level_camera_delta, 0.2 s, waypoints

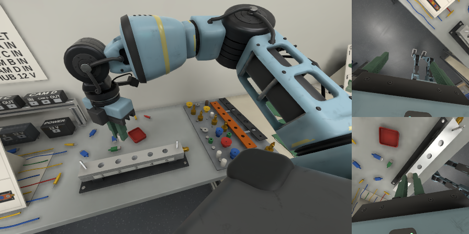R -162 293 271, 1 100 0, 92 -1 -40, 16. L -399 150 -60, 0 100 0, 77 0 64, 110. Base. Head -40 40. Camera 442, 0 64 77, 100 0 0

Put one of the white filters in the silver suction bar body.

R456506472500499501493 L500500500 B500500500
